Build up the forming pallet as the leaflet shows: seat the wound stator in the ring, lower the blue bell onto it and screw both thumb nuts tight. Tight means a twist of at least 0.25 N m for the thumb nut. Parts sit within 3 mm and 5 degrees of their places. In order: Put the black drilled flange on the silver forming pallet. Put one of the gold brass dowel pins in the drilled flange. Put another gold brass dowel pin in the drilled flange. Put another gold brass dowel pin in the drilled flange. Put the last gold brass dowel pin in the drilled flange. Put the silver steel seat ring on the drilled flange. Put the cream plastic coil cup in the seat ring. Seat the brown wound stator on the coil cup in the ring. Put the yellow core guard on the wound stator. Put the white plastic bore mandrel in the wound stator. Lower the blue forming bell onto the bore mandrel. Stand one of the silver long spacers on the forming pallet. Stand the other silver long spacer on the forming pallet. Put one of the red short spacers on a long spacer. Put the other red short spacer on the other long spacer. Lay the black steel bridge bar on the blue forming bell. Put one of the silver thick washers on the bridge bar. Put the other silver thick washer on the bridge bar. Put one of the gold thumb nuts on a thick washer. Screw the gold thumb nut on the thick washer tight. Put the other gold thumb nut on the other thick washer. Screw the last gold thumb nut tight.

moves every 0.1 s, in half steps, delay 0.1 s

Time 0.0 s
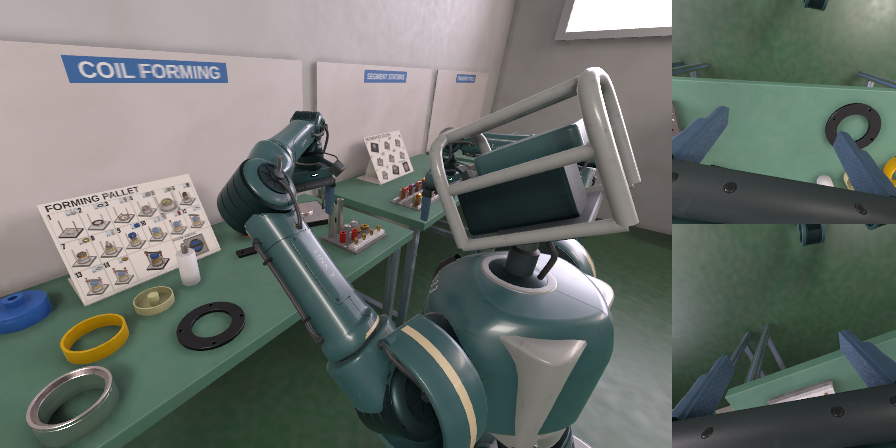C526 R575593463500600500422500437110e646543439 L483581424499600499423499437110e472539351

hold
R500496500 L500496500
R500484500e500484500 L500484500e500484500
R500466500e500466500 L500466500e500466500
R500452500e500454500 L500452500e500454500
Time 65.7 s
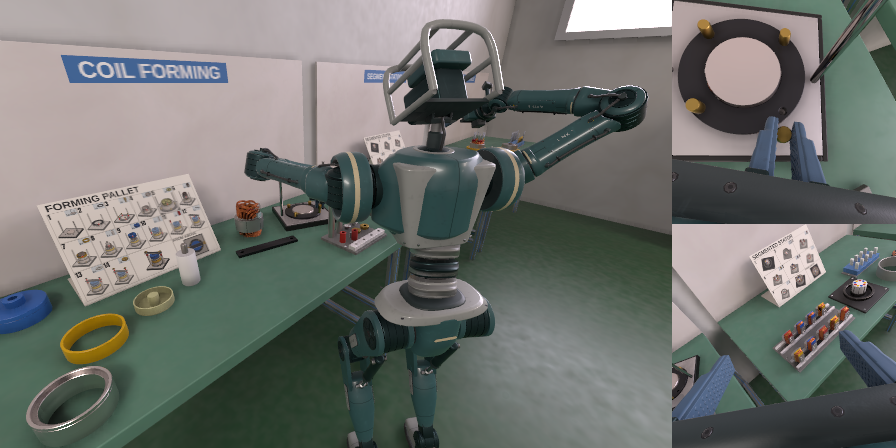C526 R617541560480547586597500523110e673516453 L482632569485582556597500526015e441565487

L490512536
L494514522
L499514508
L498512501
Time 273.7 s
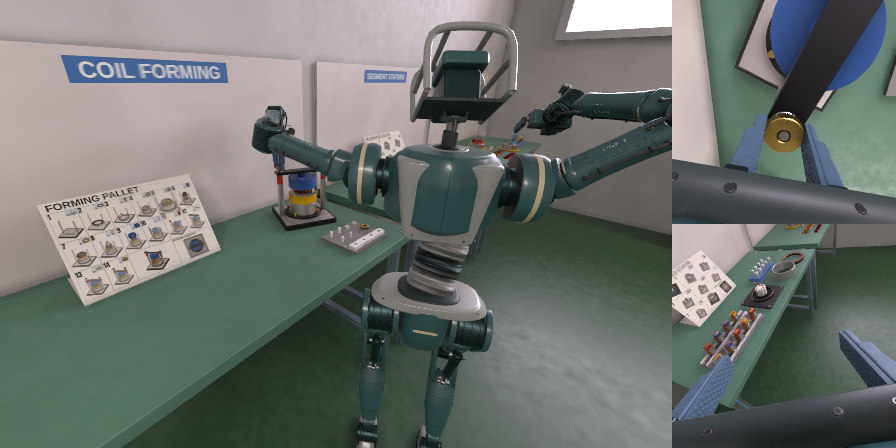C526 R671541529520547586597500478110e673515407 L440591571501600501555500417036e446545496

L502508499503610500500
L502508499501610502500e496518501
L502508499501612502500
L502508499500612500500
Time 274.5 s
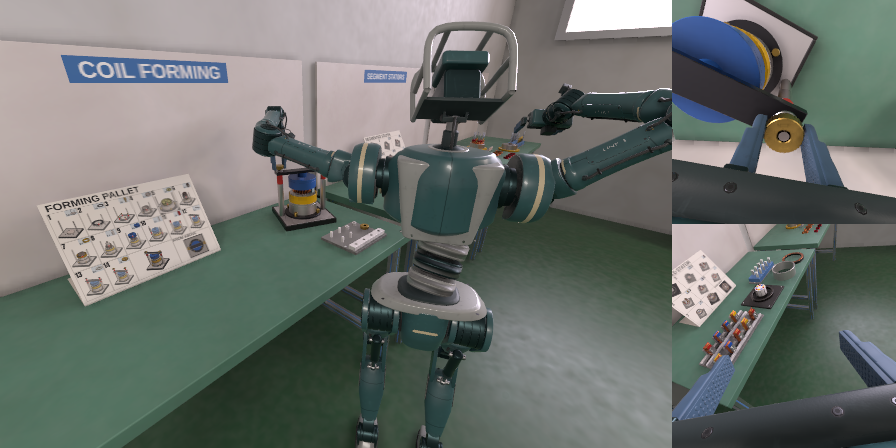C526 R671541529520547586597500478110e673515407 L440592571501600500416501446036e446547496

hold
hold
hold
L500508497500500500510
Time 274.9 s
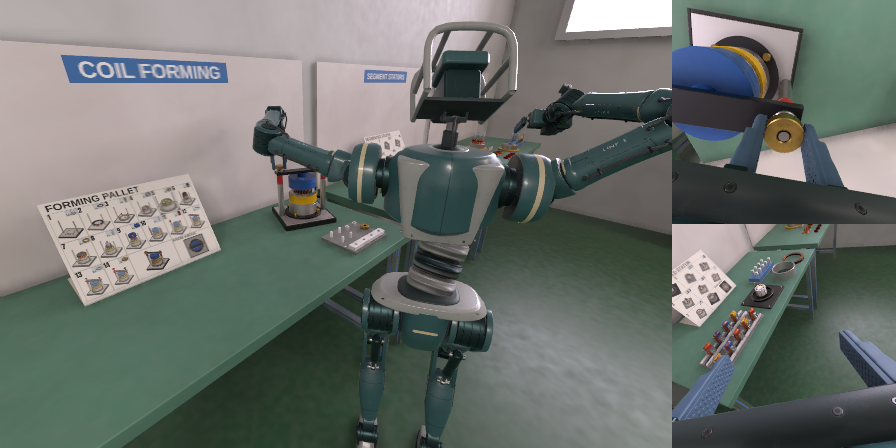C526 R671541529520547586597500478110e673515407 L440592571501600499407501464036e446547497

L500508497500500500507
hold
hold
L503500500499478498500
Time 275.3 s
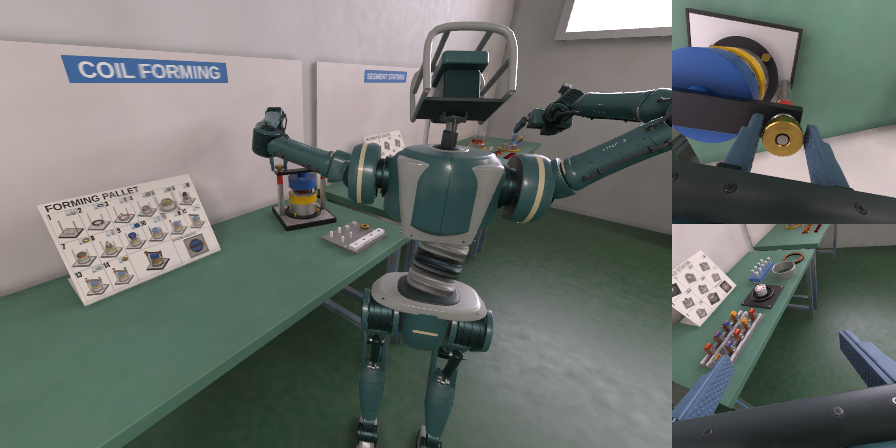C526 R671541529520547586597500478110e673515407 L440593570501600499407501464043e445548496

L501500502499434498500
L501500502499402498500
L501498502500390500500e499502498
L501498502498390501500
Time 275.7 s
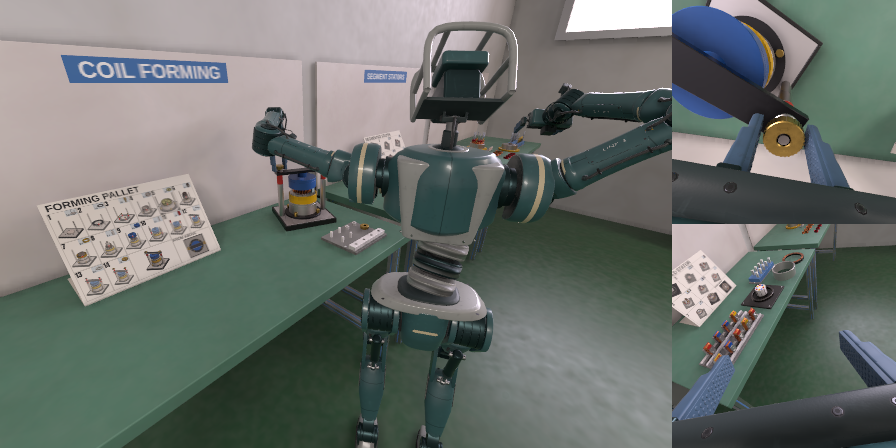C526 R671541529520547586597500478110e673515407 L440593571502600500436501423043e446547496

L500500503497390500500
L500500503499390498500
L498500501500388500500e499500498
L500500500500390500500
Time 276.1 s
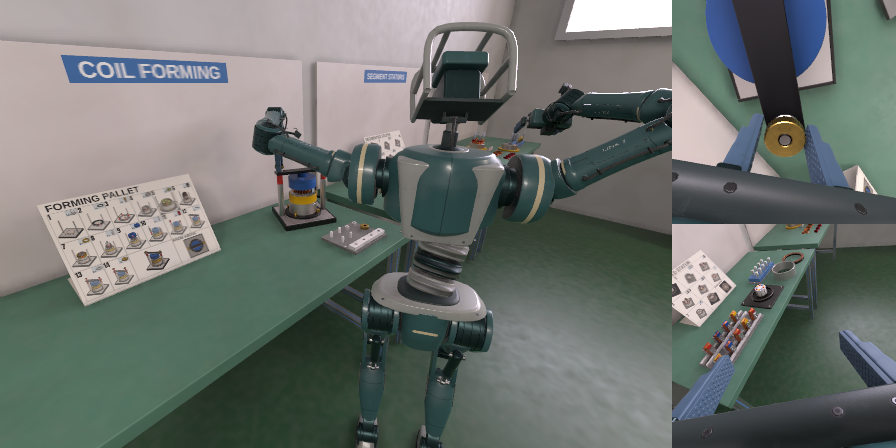C526 R671541529520547586597500478110e673515407 L440592571501600501511500401043e446546496

L500500500499390498500
L498500501499388498500
L498498501499388498500
L498500501498390501500
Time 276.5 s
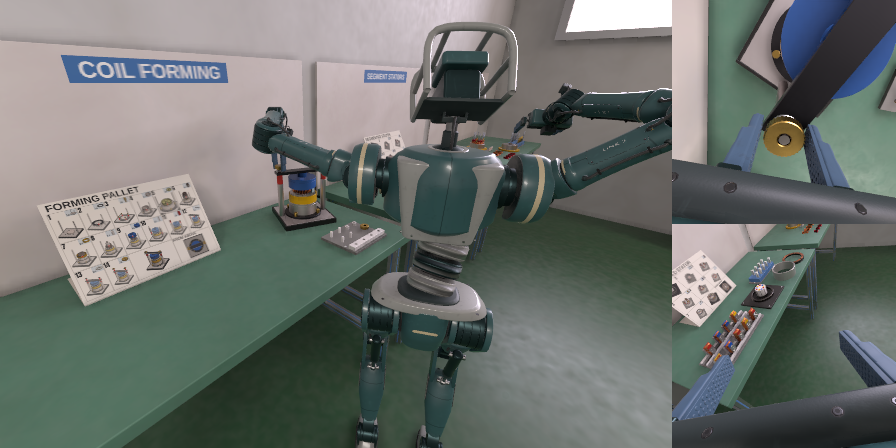C526 R671541529520547586597500478110e673515407 L440592571500600501580500440043e446545496

L498500501498390501500
L500500500499390498500e502494499
L500500500499390498500
L499500498499390498500
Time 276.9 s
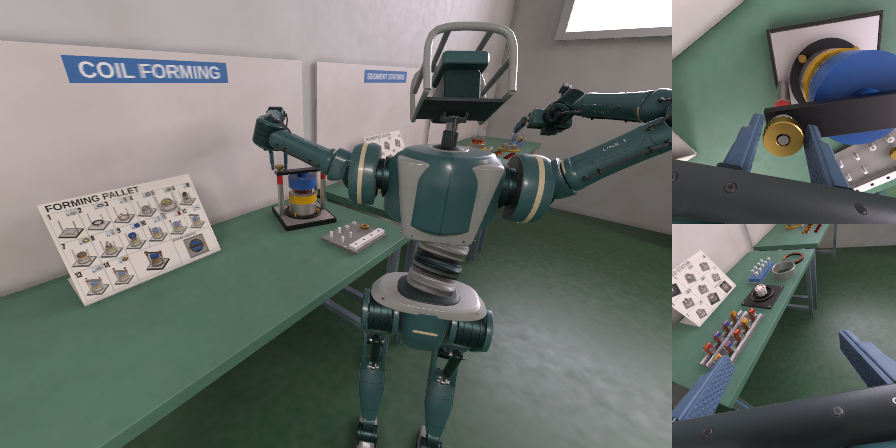C526 R671541529520547586597500478110e673515407 L440592571500600501599500515043e447542496

L499500498498390501500
L500500500498390501500
L500500500499390498500
L500500500499388498500e506490501
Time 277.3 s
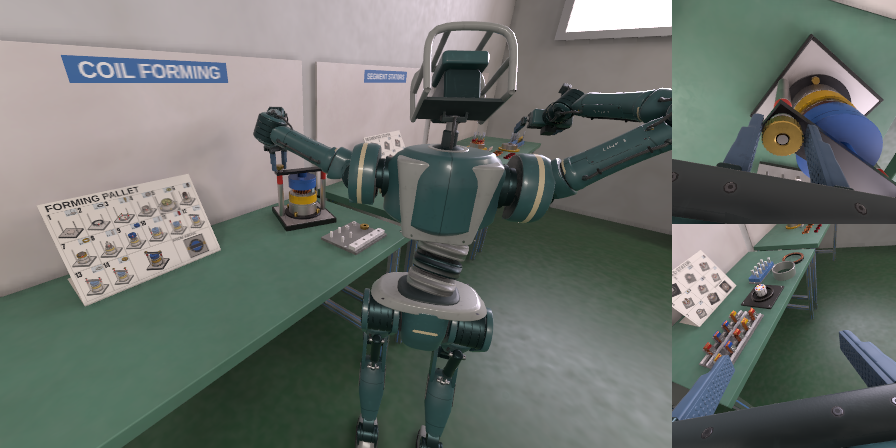C526 R671541529520547586597500478110e673515407 L440592571499600499557501582043e448539496

L500500500500388500500
L500500500498390501500
L502498499497390500500
L502500499499390498500
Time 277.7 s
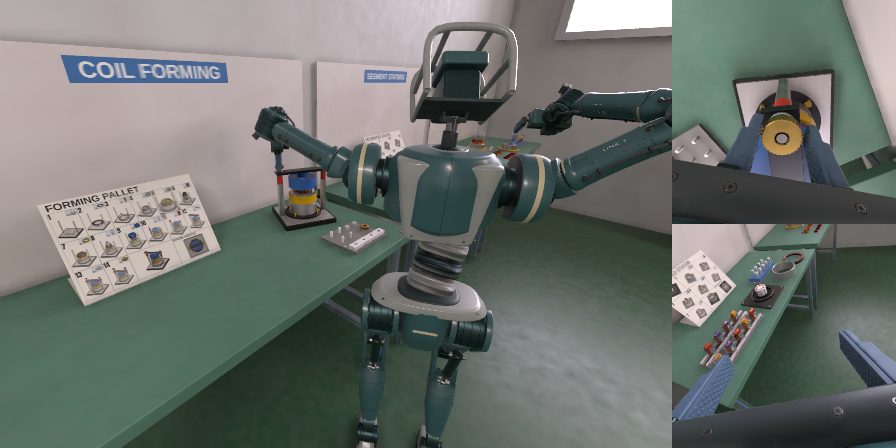C526 R671541529520547586597500478110e673515407 L440592571499600499480501598043e450536497

L500500500499390498500
L500500500499390498500
L501498502500390500500e510484503
L500500500500414500500
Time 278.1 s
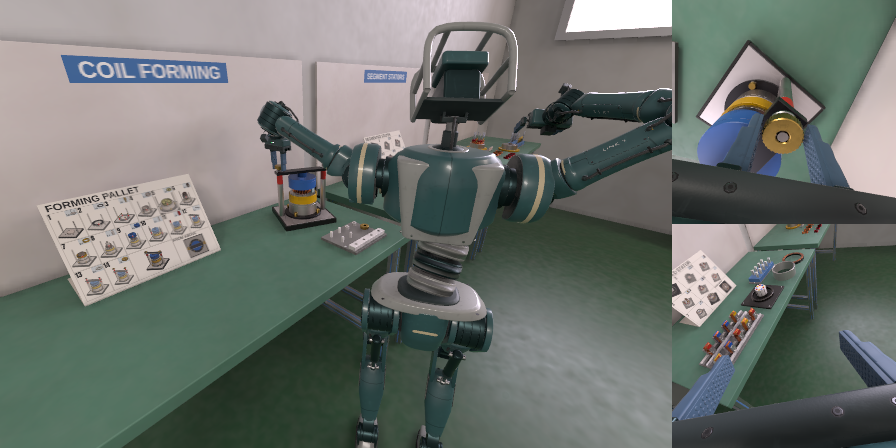C526 R671541529520547586597500478110e673515407 L440592571501600498415502553043e452531498

L500500500500456500500
hold
hold
L500500500500502500479
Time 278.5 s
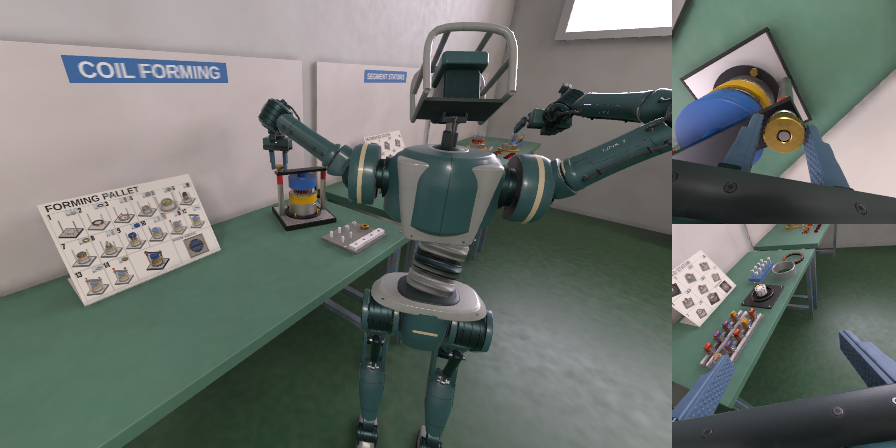C526 R671541529520547586597500478110e673515407 L440592571501600499403501526043e453530498

hold
hold
hold
hold
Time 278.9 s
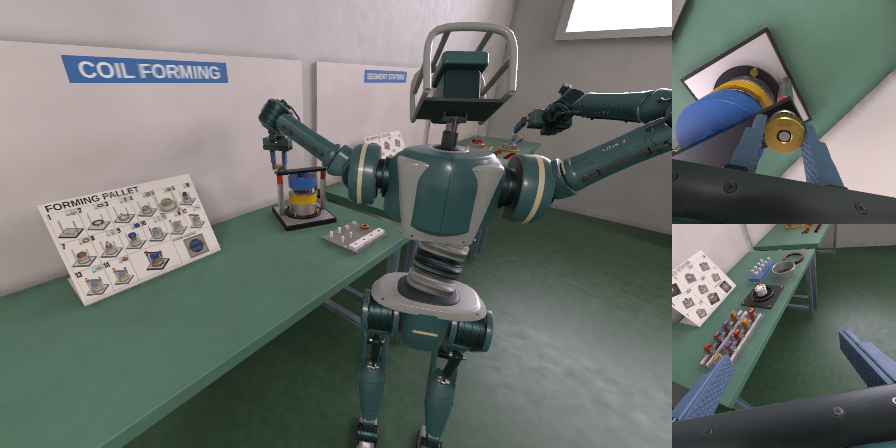C526 R671541529520547586597500478110e673515407 L440592571501600499404501527036e453530498

hold
L500500500500524500500
L499500498500568500500
L499500498500600500500
L497500500501610502500
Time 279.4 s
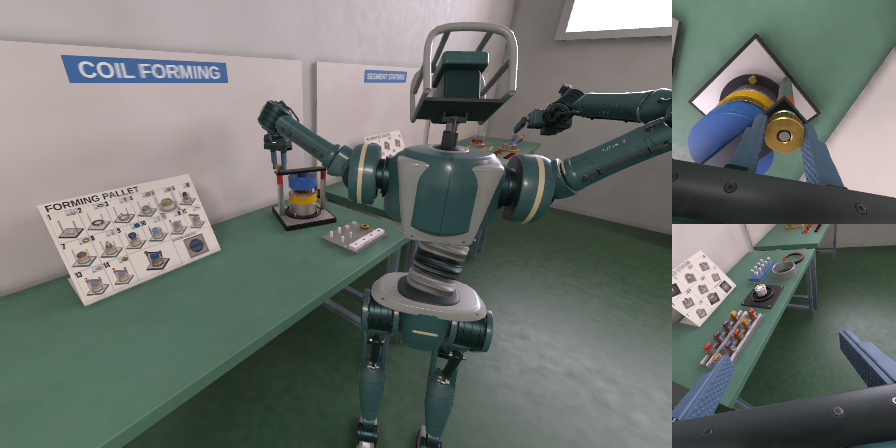C526 R671541529520547586597500478110e673515407 L440592571501600498417501556036e453531498

L497500500501610502500
L497500500503610500500
L496500501503612500500
L496500501503612500500
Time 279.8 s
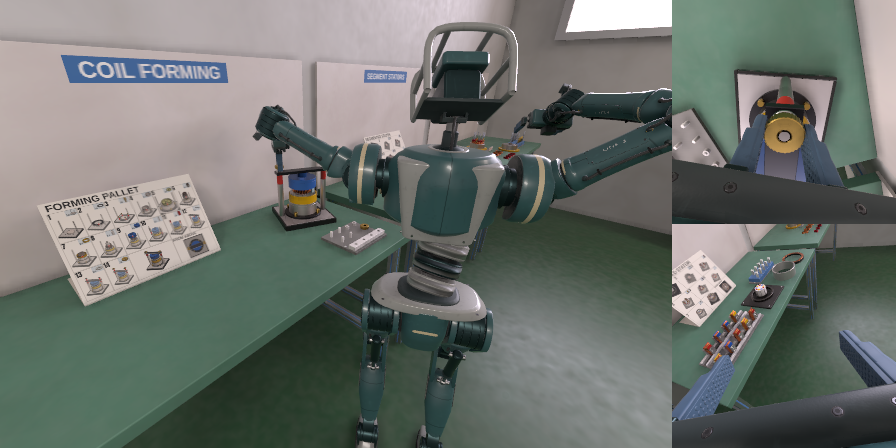C526 R671541529520547586597500478110e673515407 L440592571500600498483502598036e450535497

L497500502502612503500
L498500504503612500500e489522496
L500500503503612500500
L500500503503612500500
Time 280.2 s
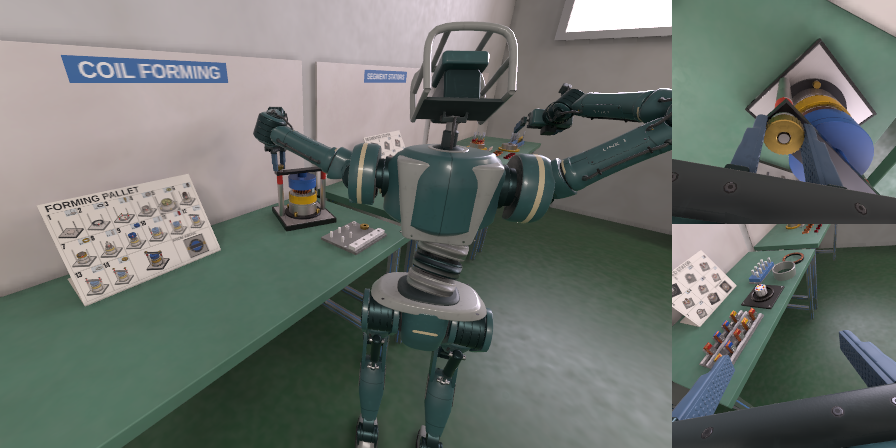C526 R671541529520547586597500478110e673515407 L440592571500600499560501580035e448539496

L500500503503612500500
L500500503503612500500
L500500503504612499500
L500500503504612499500
